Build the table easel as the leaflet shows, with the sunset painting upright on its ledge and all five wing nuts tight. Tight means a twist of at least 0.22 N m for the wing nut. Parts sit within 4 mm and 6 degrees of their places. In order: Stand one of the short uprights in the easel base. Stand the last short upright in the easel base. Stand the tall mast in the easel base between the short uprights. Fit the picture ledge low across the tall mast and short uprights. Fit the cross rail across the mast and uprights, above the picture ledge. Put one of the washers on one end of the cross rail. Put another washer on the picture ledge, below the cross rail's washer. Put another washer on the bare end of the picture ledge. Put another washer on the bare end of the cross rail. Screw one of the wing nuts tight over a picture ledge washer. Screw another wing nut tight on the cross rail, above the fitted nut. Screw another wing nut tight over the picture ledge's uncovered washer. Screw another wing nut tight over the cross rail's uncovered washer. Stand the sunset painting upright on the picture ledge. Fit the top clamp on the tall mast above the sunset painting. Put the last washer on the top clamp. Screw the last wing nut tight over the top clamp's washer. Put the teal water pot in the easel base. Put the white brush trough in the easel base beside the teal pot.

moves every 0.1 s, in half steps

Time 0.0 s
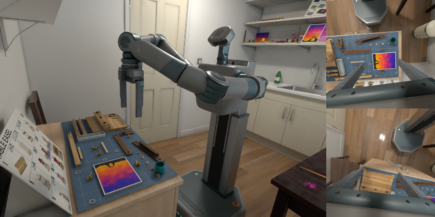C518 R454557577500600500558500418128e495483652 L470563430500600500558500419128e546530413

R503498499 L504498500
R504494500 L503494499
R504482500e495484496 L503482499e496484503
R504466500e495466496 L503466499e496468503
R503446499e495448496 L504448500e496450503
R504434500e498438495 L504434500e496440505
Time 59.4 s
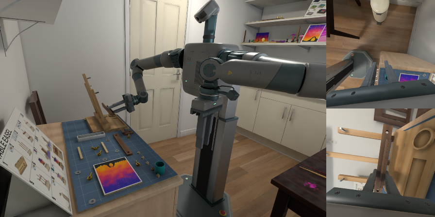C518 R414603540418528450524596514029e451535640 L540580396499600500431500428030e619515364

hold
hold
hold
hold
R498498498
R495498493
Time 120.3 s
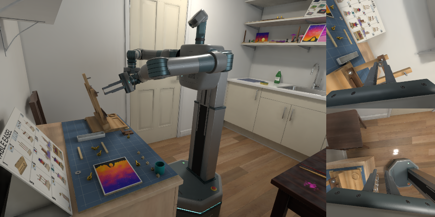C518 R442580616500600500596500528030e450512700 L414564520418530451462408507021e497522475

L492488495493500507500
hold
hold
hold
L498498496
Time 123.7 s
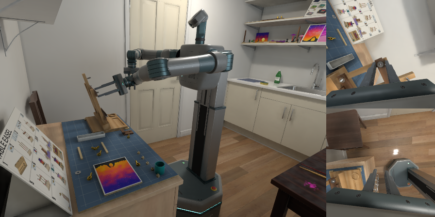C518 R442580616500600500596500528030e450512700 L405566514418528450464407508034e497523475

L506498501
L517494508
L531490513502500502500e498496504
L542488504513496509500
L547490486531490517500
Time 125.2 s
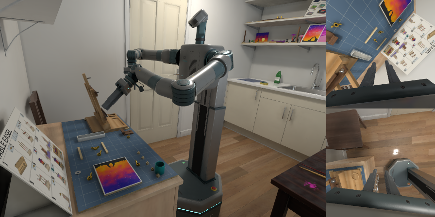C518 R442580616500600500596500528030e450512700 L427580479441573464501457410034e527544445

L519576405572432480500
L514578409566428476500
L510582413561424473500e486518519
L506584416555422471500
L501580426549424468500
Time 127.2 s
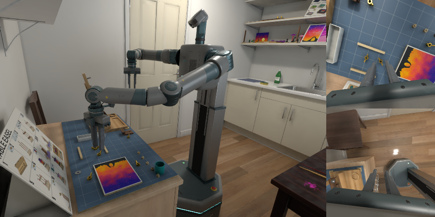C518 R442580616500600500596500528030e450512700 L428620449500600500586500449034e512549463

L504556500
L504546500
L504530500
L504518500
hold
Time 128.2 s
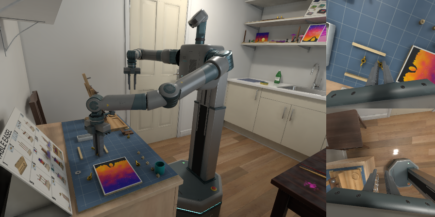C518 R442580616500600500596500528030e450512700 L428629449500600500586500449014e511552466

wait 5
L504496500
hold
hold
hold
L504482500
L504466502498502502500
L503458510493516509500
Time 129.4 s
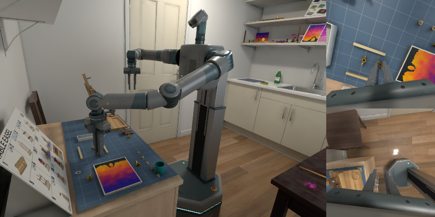C518 R442580616500600500596500528030e450512700 L428626449500600499586500449014e512552465

L504460522488532517500e553518451
L508462541482548524500e570532442
L509460559475560528500e573532444
L509456577469568529500
L508454591461574529500
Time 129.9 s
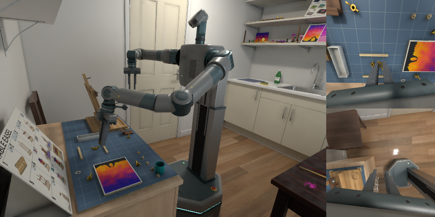C518 R442580616500600500596500528030e450512700 L429618459479597486561502421014e525558454

L507452605455576528500
L506454613449578526500
L503454619444576523500
L501458621438574521500
L499462624432570518500e468492521
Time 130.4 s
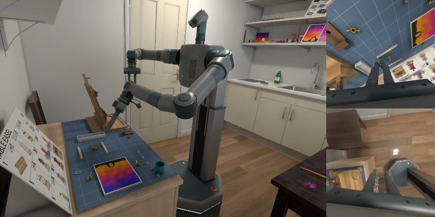C518 R442580616500600500596500528030e450512700 L429609482451582469514473405014e530560451

L497466626428566518500e451488536
L494470628424562515500
L492474630421558511500
L492478628417554509500
L491482626413548506500e411484600
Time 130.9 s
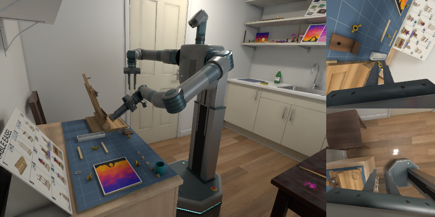C518 R442580616500600500596500528030e450512700 L427604508429555457482426435014e518558462

L489486618413540506500e412482609
L487490601419532505500e420480607
L487492575431524504500
L486496541454516502500
L489498515474508502500
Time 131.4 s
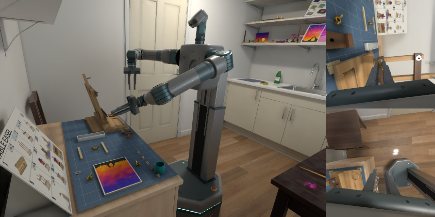C518 R442580616500600500596500528030e450512700 L424603525418530451476405483014e503555481

L492500501488504501500
L498500498
hold
hold
L498500498
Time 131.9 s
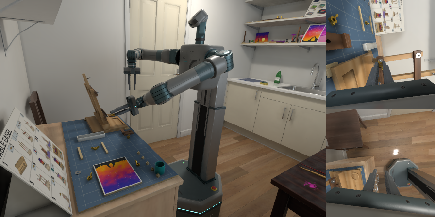C518 R442580616500600500596500528030e450512700 L423603525418528451476404486014e502554482

L495502493498502500500
L487504489
L483506486
L483504486
L487504491
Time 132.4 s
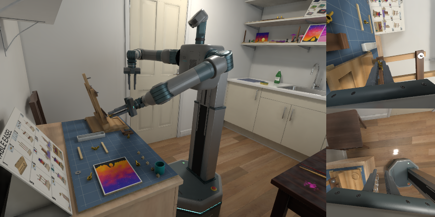C518 R442580616500600500596500528030e450512700 L420604523417527451476404487014e503554482

hold
hold
L502498498
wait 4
L500498498
hold
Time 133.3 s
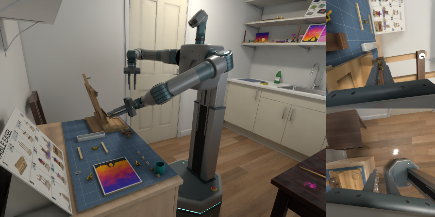C518 R442580616500600500596500528030e450512700 L419605522417527451476404487014e503554482

hold
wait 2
L500498498502498502500
L498498496
L495500493
L491500491
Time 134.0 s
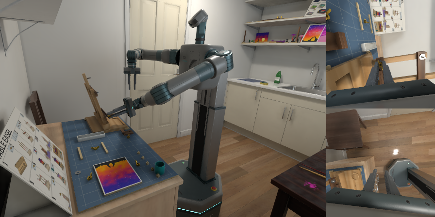C518 R442580616500600500596500528030e450512700 L418605522417527451476404486014e503554482

L491502491
L493502493
L496500496
hold
hold
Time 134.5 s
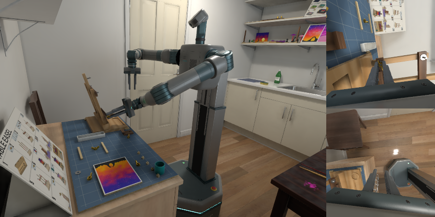C518 R442580616500600500596500528030e450512700 L417605521417527451476404486014e503554482

hold
hold
L498500496462512476500e477462512
L498500498422526453500
L500500498390536432500e444398539
L500500498378542427500
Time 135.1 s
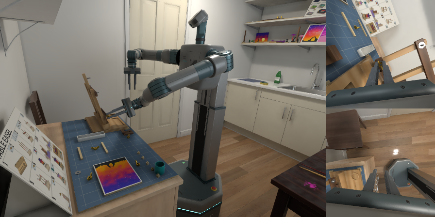C518 R442580616500600500596500528030e450512700 L417605521418527450458411520014e498546485

L500500498374542424500
L502498498372542424500e452396570
L502498498372542422500
L500498498374542424500
L500498498378540427500e473426576
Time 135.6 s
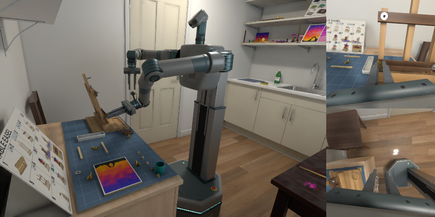C518 R442580616500600500596500528030e450512700 L417605521418528450446490584014e488525498

L500498498384540429500e483452553
L500498498388538432500e491478531
L500498498390538434500e497494512
L500498498390538434500e500500502
L500498498390538434500e500502502
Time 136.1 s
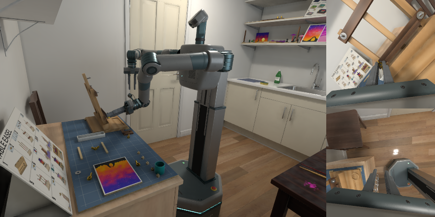C518 R442580616500600500596500528030e450512700 L417605521418528450484573566014e486519505

L500498498390536434500e500504502
L500498498390536434500e500504502
L500498500391536434500e500502502
L500498500416528450500e500506500
L500500500451516469500
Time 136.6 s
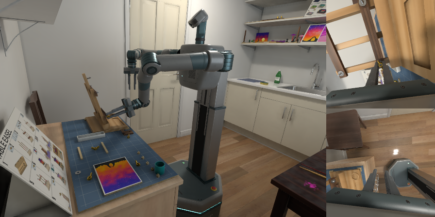C518 R442580616500600500596500528030e450512700 L417605521418527450533594497014e486519505

hold
hold
hold
hold
L500500498500502500532
hold
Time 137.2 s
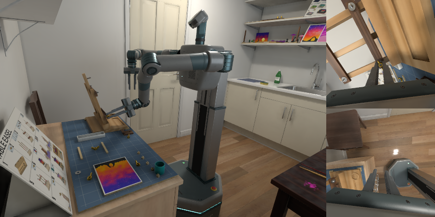C518 R442580616500600500596500528030e450512700 L417605521418527450538592488014e486519505

hold
hold
L508496503515496509500e508528473
L513494509551484531500e536596411
L521492510589470554500e557642385
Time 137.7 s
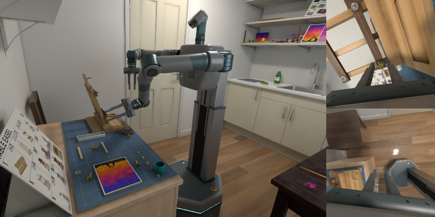C518 R442580616500600500596500528030e450512700 L417605522417528451534594496046e488523500

L526492506614460569500e568654390
L526488504624458577500
L523488508625458580500
L517490508625456580500
L512494505625456580500
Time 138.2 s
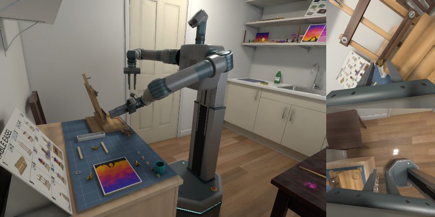C518 R442580616500600500596500528030e450512700 L421604524418529450479566572046e501551483

L506496499625456580500
L504498498625458580500
L502498498627458580500e570606506
L502498498627458580500
L502498500627456580500
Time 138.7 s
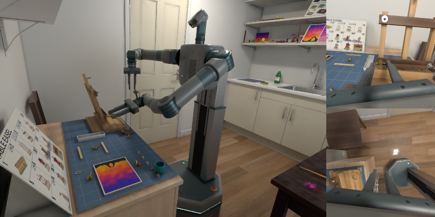C518 R442580616500600500596500528030e450512700 L421603524418529451443469576046e515574482

L504498498625456580500e571598537
L504498498625456580500
L504498498625456580500e568584550
L504498500626458578500
L502498500626458578500
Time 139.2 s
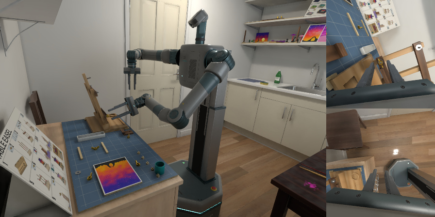C518 R442580616500600500596500528030e450512700 L421604524418528450469405497046e529592491

L502498498626458578500e562568570
L502498498626456578500
L504496498626456578500e555554579
L504498498626456578500
L504498500622458577500e550542587
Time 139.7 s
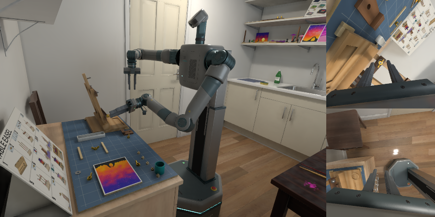C518 R442580616500600500596500528030e450512700 L421603524418528451528444422046e542605507

L504498498616460573500
L502498498610462568500e536524573
L498500496607464566500e519514552
L493502491605464566500e505504529
L487504489605464566500e495498512
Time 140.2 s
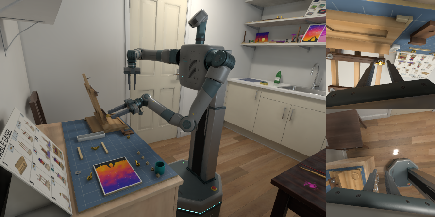C518 R442580616500600500596500528030e450512700 L421604523418528450557533425046e549610520

L481504486605466564500e486494499
L481504486597468559500e483492490
L487502491570478543500e485494491
hold
L500500498
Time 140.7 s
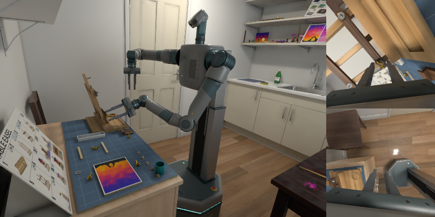C518 R442580616500600500596500528030e450512700 L417605521418528450545584472046e547610519

hold
hold
hold
L502498500500500500460
L502498500500500500460
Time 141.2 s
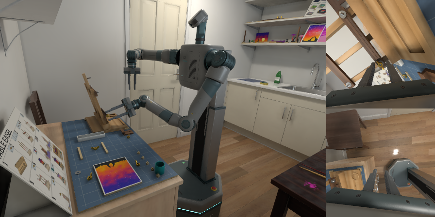C518 R442580616500600500596500528030e450512700 L417605521418528451545585473026e547610519

L502498500500500500460
L502498498500500500486
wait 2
L502498498479506488500
L502498500441518465500e476484456
L502498500405532443500
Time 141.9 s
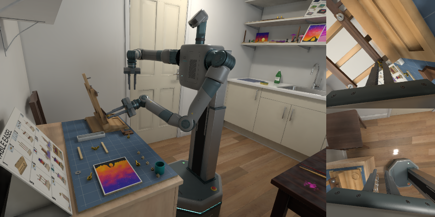C518 R442580616500600500596500528030e450512700 L417605521418527450549579463014e546609517

L502498498382540429500e452462411
L502498498376542425500
L502498498374542424500e442446412
L502498498374542424500
L502498498372542422500e437434422
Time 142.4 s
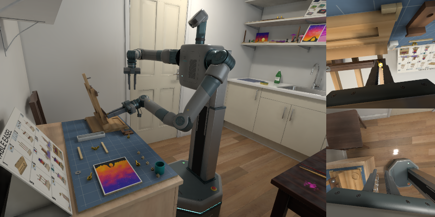C518 R442580616500600500596500528030e450512700 L417605521418527450550493414014e536600500

L502498498372542422500
L502498498372542422500e434424436
L502498498374542424500
L502498498374542424500e430412450
L502498498374542422500
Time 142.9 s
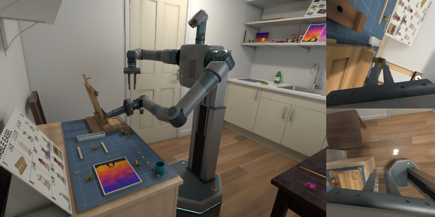C518 R442580616500600500596500528030e450512700 L417605521418527450499412453014e523585487

L502498498372542422500
L502498498372542422500e430400476
L502498500374542422500
L502498500374542422500
L502498500374542422500e434392502
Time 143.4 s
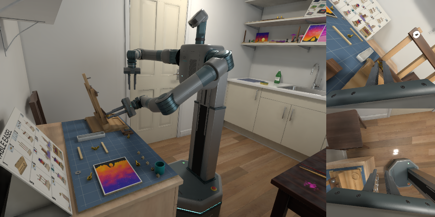C518 R442580616500600500596500528030e450512700 L417605521418527450449426543014e509566481

L502498500374544422500
L502498498374544422500
L502498498374542422500e439388533
L502498498374542422500
L502498500374542422500
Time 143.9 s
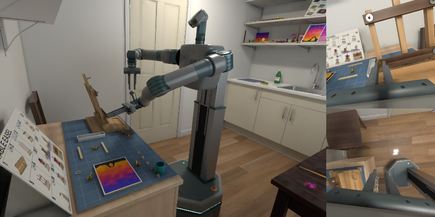C518 R442580616500600500596500528030e450512700 L417605521418527450454520587014e496543486

L502498500374542422500
L502498500374542422500
L504498498374542422500e458400589
L504498498378542425500
L504498498384538429500e478436570
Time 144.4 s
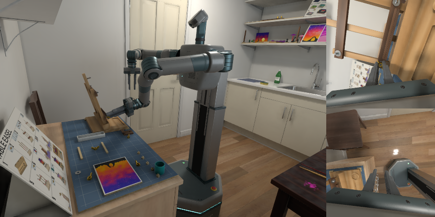C518 R442580616500600500596500528030e450512700 L417605521418527450509593537014e487522501

L502498500397534437500e488464549
L502498500430522457500
hold
L502498500487504493500
hold
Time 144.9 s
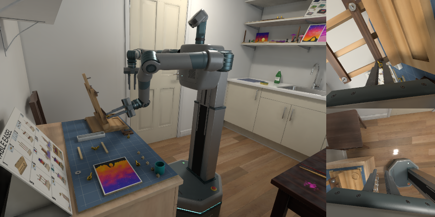C518 R442580616500600500596500528030e450512700 L417605521418527450538592488014e486517507

hold
L502498500500500500532
hold
hold
hold
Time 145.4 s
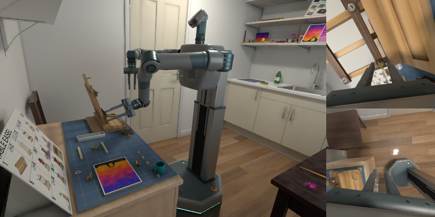C518 R442580616500600500596500528030e450512700 L417605521418527450538592487046e486517508

L504498498502500500500
L508498503525492514500e513544449
L511496507561480536500e538608391
L518494506595468559500e556646371
L522490502616460573500e564648387
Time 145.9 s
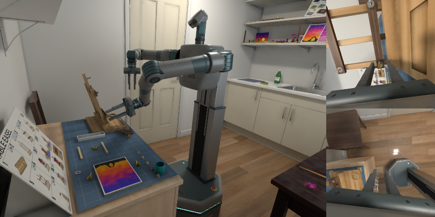C518 R442580616500600500596500528030e450512700 L418605523418529450519595523046e490529495

L524488502624458577500
L521490508625458580500
L513492507625458580500
L508494503625456580500
L504496498627456580500
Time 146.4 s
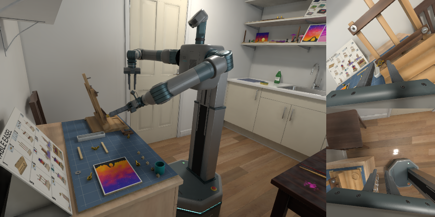C518 R442580616500600500596500528030e450512700 L421604524418529450461537585046e502554482

L504498496627456580500
L504498496627456582500e570610502
L504498498625456582500
L502496500625458580500
L502498498625458580500e572598531
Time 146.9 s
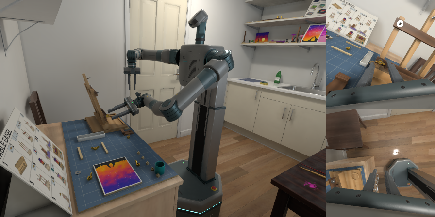C518 R442580616500600500596500528030e450512700 L421604524418529450445438556046e516576483

L504498498625458580500
L504498498625456580500
L504498498626456578500e567582556
L504498498626458578500
L502498498626458578500e563568564
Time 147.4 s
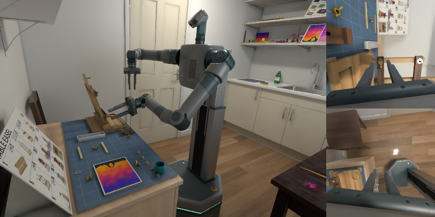C518 R442580616500600500596500528030e450512700 L421604524418528450488407466046e531594493

L504498498626458578500
L502496498626456578500e557556579
L504498498626456578500
L504498500622458575500e550542587
L504500500616460573500
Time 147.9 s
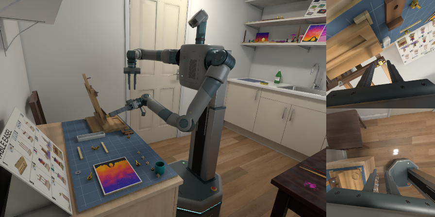C518 R442580616500600500596500528030e450512700 L421604524418528450544475414046e543606509

L502498498610462568500e534526567
L497500494607464566500e525518560
L491502491605464566500e509508535
L485504489603464563500e498500520
L481504486603466563500e491496509
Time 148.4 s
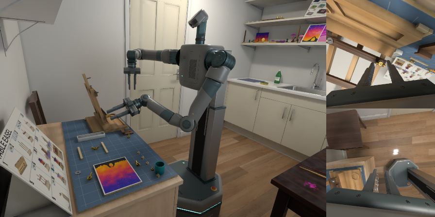C518 R442580616500600500596500528030e450512700 L419604523418528450556559441046e548610520

L481504486593470557500e486492495
L489502491563480540500e489494491
L496500496532490521500e491496491
hold
hold
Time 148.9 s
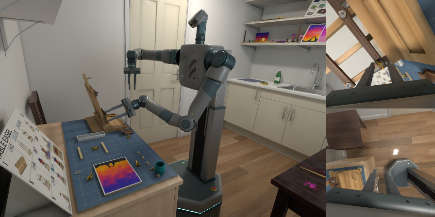C518 R442580616500600500596500528030e450512700 L417605521418527450545585473046e547609519

hold
L502498500500500500460
L502498498500500500460
L502498498500500500460
L502498498500500500493
L502498498498500500493
